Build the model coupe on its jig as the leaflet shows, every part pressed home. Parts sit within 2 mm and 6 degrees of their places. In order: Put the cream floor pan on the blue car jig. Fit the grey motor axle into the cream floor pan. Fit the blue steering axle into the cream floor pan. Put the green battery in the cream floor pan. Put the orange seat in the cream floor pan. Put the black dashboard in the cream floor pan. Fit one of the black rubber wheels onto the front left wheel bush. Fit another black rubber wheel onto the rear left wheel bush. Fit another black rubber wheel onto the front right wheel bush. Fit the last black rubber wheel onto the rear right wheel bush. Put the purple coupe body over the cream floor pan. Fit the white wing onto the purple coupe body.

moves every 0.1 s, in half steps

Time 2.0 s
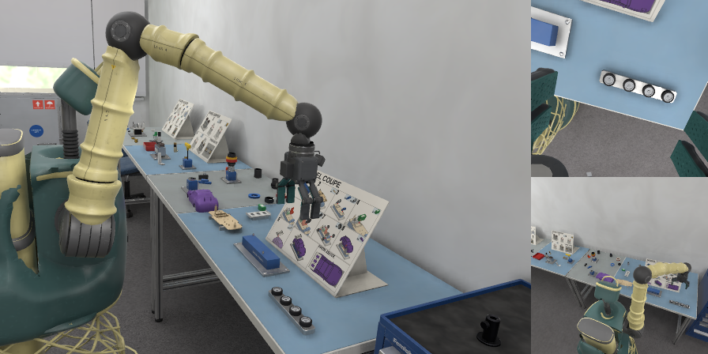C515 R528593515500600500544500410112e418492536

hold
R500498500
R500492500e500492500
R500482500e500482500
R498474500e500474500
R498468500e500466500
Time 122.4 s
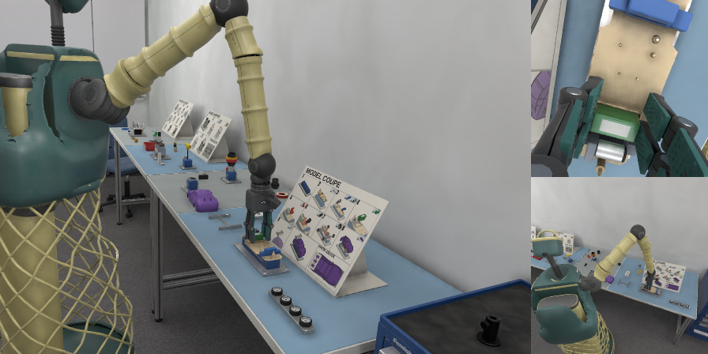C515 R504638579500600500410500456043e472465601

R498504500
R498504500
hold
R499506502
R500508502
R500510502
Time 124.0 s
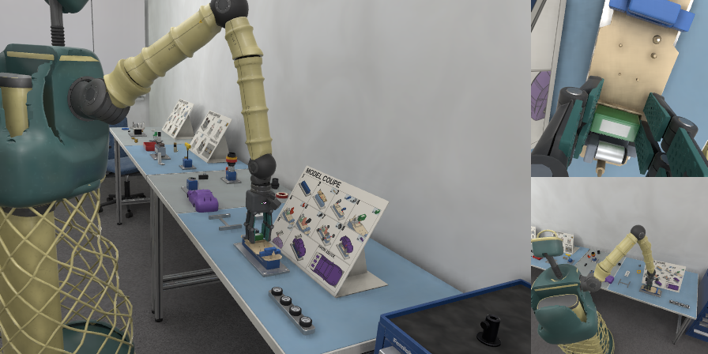C515 R504638579500600501410500456044e473466600

R499502502500500498509
hold
hold
R498496500
R498490500
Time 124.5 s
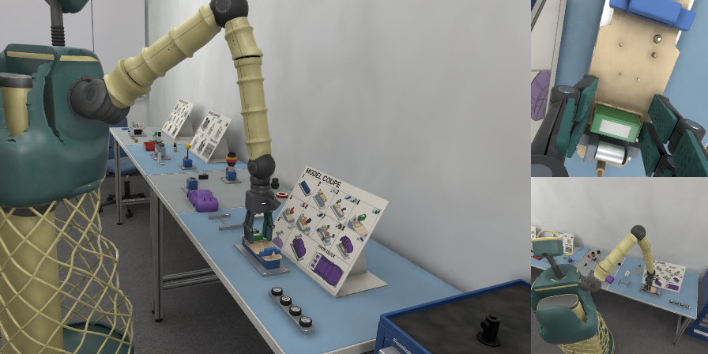C515 R504638579501600500410501456052e472466599

R498484500
R498478500
R498478499
R498486500
R500494500
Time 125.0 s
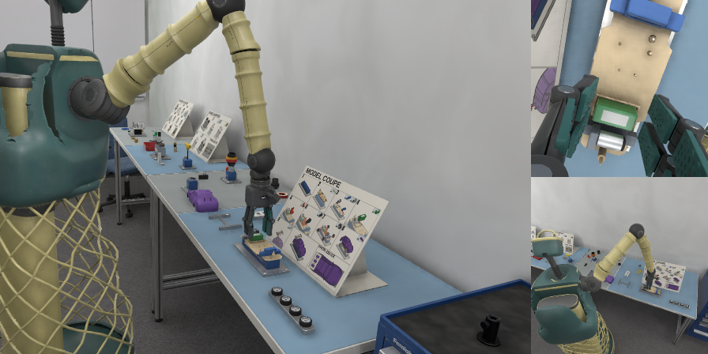C515 R504634579501600500410501456052e470462601

hold
R500500500500500500460
R498500500500500500460
R498498500500500500460
R498498500500500500460
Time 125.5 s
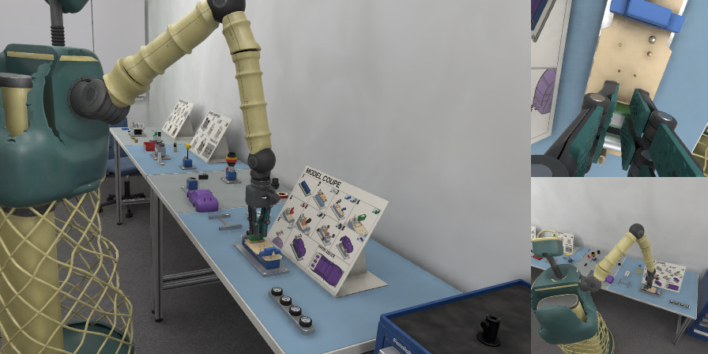C515 R504634579501600500410501456004e470462601

hold
hold
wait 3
R499502502
R499504502
hold
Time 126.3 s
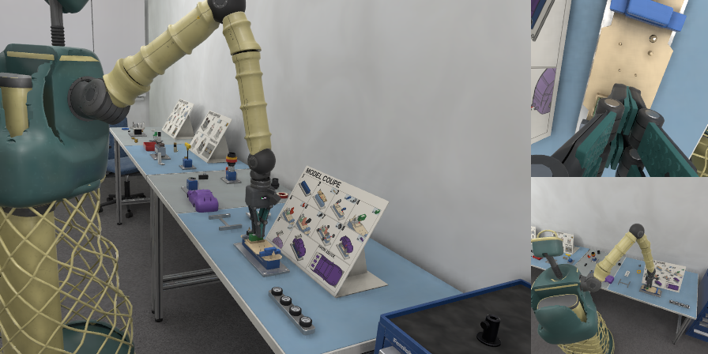C515 R504634579501600500410501456000e470463601

hold
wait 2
R500502500
hold
R499504502
hold
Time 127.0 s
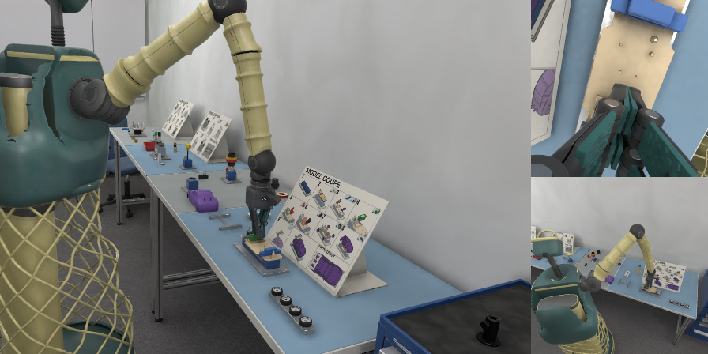C515 R504635579501600500410501456000e471463601

R498502500
R498502500
R498504499
R500506498
R500500500
hold
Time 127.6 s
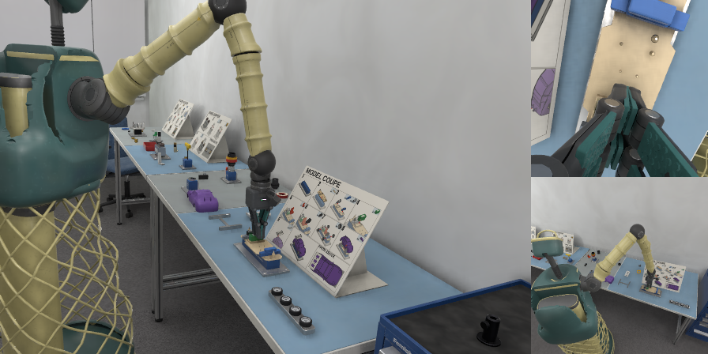C515 R504635580500600501410501456000e471464601

hold
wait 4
R498506499
R498512499
R498518499
R498524500
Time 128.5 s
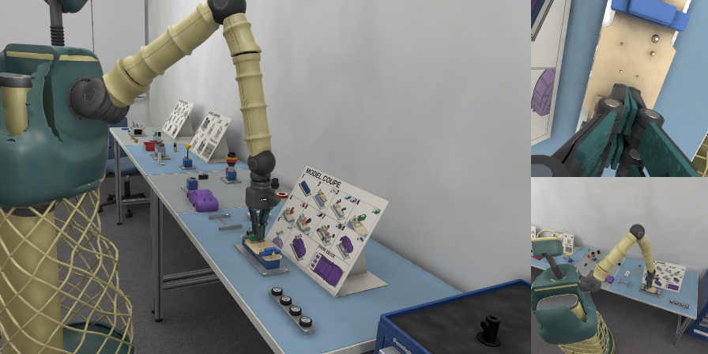C515 R504635580501600501410501456000e471464600

R498528500
R498530499
R498532499
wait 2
R498534500
hold
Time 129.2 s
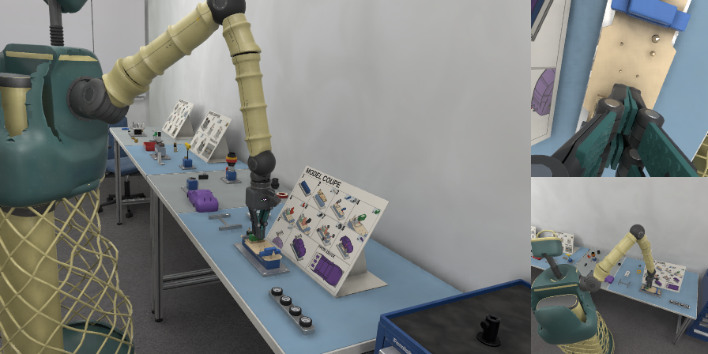C515 R504635580501600501410501456000e471464600

hold
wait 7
R498508499
R496480501498500500540
R492442510498500500540
R486416526500500500540
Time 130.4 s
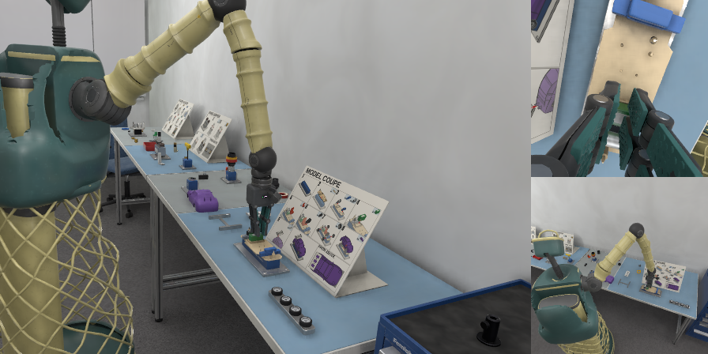C515 R504630580500600500410500456024e467459604

R471430558500500500538
R458456586
R458474602
R461482606
R460486602
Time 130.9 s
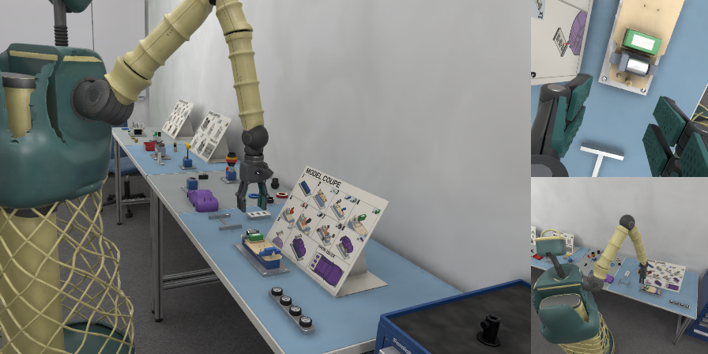C515 R496619601500600500410500456062e457446623

R461488597500500500500
R467490596
R473492595
R474494592
R469492596
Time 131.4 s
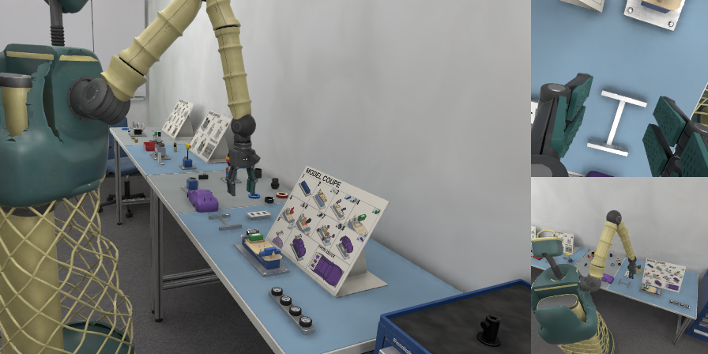C515 R486615627501600499410500456062e450443643

R460486602
R455482607
R459480606
R467484604
R472492601
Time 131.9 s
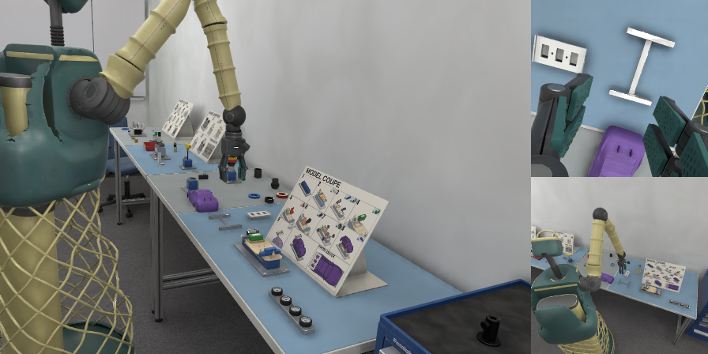C515 R475610658501600499410500456062e435440666

R472496601
R471494603
R467492606500498502500
R470494608
R474498609
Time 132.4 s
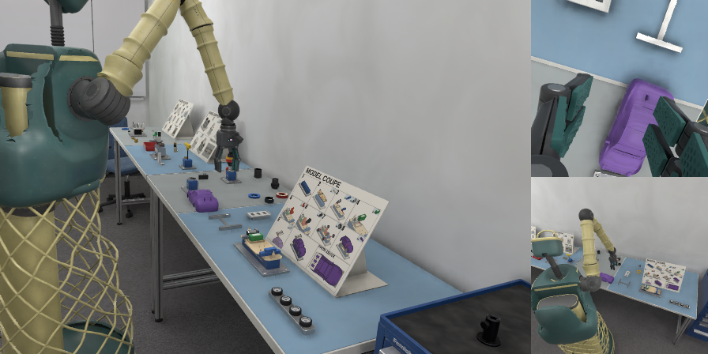C515 R468609684500600498411499455062e416443689

R476500606
R473496605
R469492604
R468492602
R472492601e462508521
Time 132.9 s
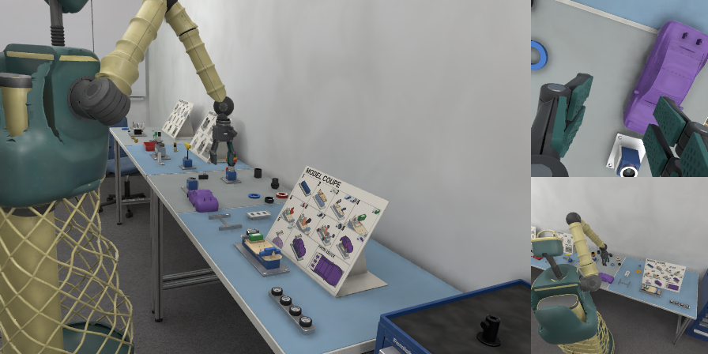C515 R459609715500600498411499455062e396449707

R475492602e488498503
R475494602e494500501
R471496605e492508508
R470496608e500508508
R473494605e512506506
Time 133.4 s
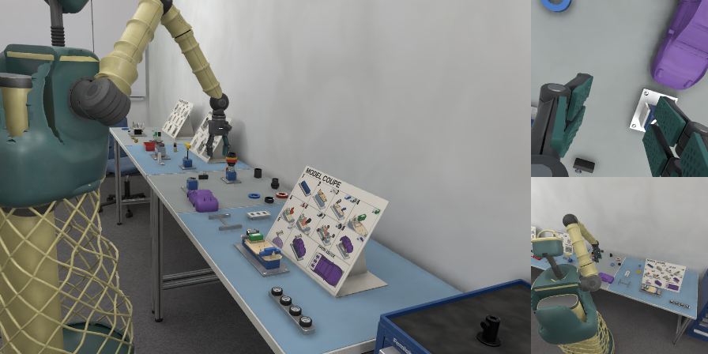C515 R451607744500600499411499455062e392451710

R477496602e509512512
R477496602e511516514
R473494603e513516513
R469492604502500500500e512520516
R471494605e511526520
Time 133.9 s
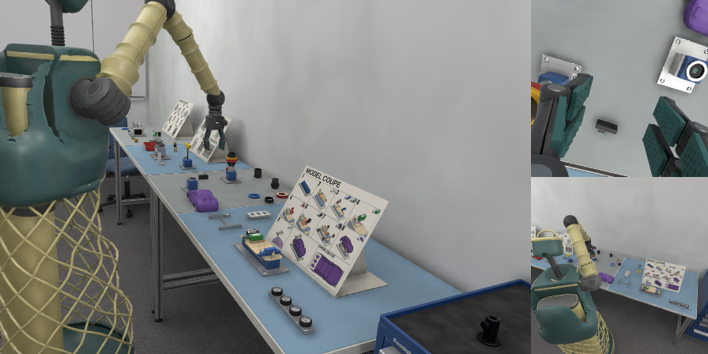C515 R443606773500600499411499455062e394456714

R478498606e518532525
R489504601e521540528
R500506597e531546528
R513510598
R526514601e528568541
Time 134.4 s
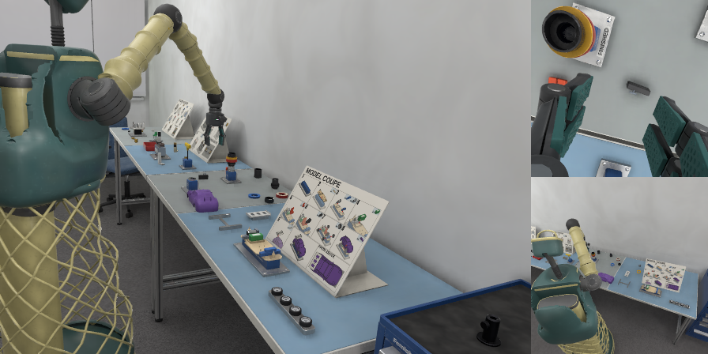C515 R441606799500600499411499455062e399469723

R534518601
R541520597
R542524591
R535526580
R522518548
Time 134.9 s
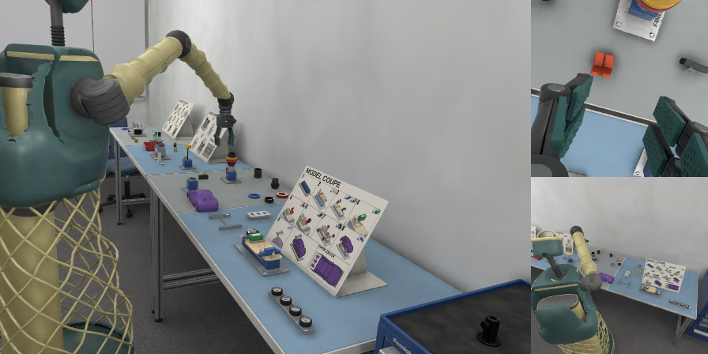C515 R451612827499600498411499455062e407493735

hold
hold
R499498496
hold
hold
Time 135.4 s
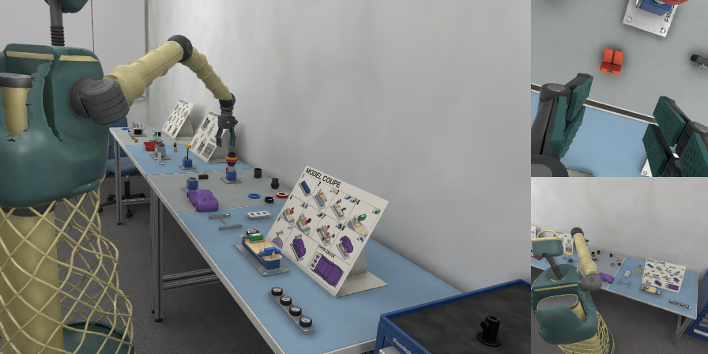C515 R452613829500600499411500455062e408496736

R500500502
R502500501
hold
hold
hold
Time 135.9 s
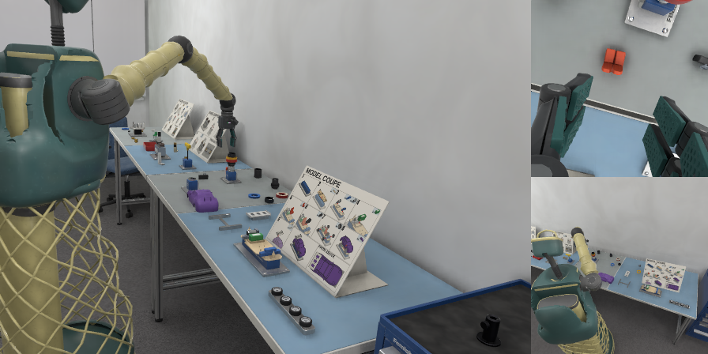C515 R453614830500600499411500455062e408496736

hold
R504532507
R509564514
R511568512
R508548506
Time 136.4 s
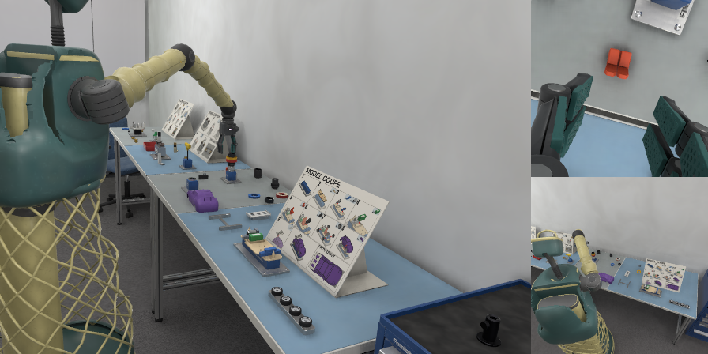C515 R455624832500600499411499455062e410505738

R500522500
hold
hold
hold
hold
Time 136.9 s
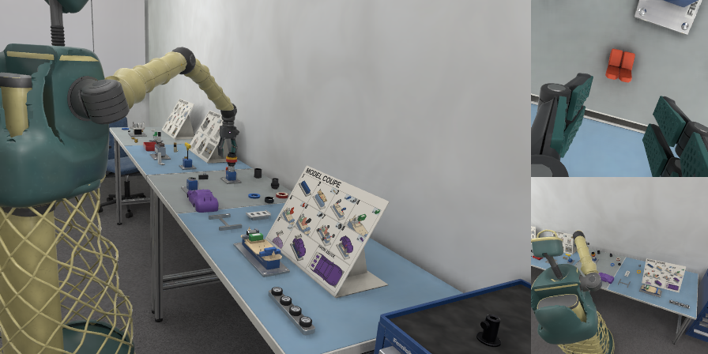C515 R455627832500600499411500455062e410508739

hold
hold
hold
R500498500
hold
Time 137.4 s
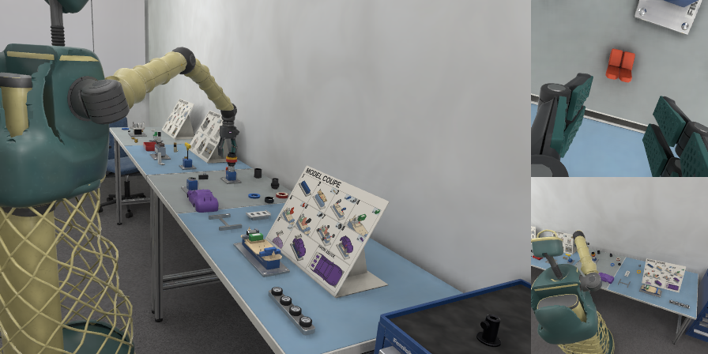C515 R455627832500600499411500455062e410508739

R498498499
hold
hold
hold
R505508495500498500488
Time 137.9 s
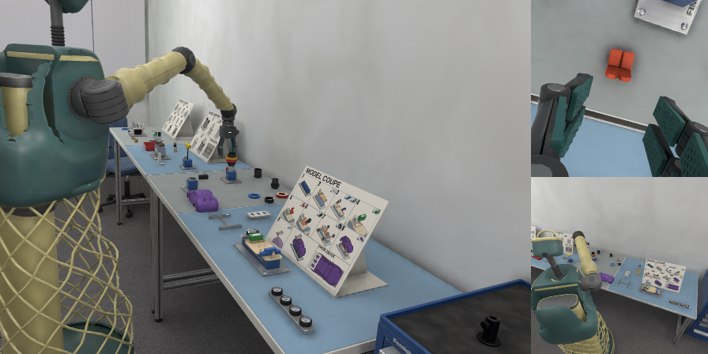C515 R455627832500600499411500455062e410507739

R511520487
R516532482500496500500
R519538477502494500500
R519540475502494500500
R517538477502494500500
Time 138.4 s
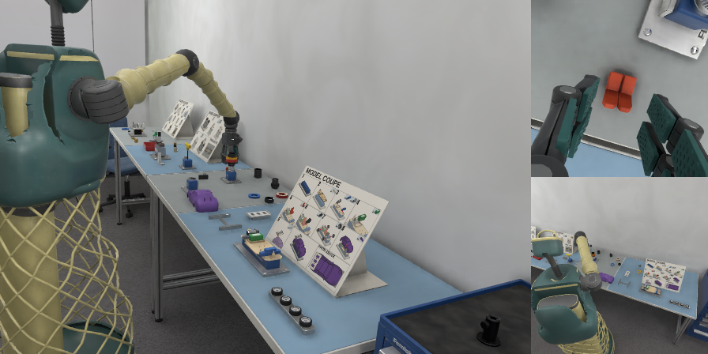C515 R459637826500600500413500451050e414510738

R512542483500496500500
R508544490
R503544495500498500500e513530503
R500540500
R498530500
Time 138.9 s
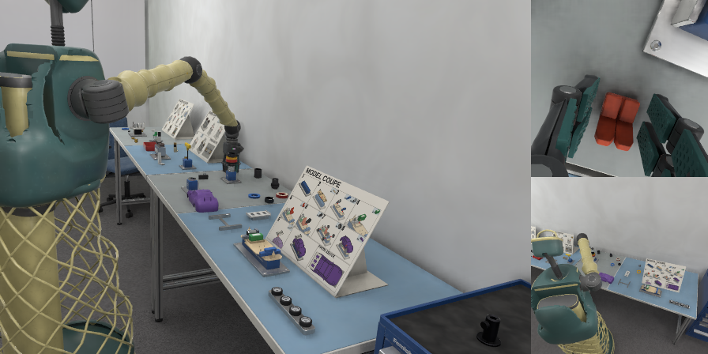C515 R461648824500600500414500449050e418517739

R498522500
R498510500
hold
hold
hold
R500500500
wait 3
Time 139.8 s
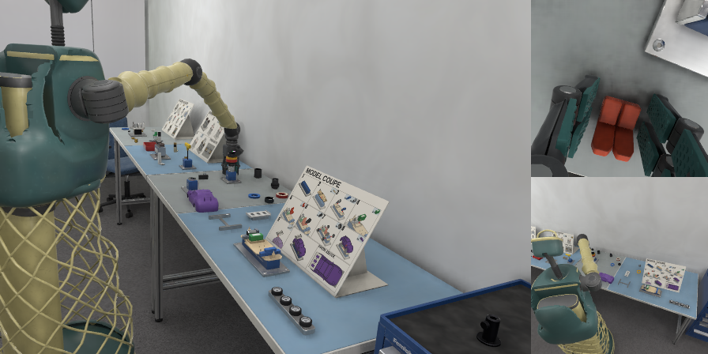C515 R461651824500600500414500449050e418519739

R494502508
R489504515500500498500
hold
R499500504
hold
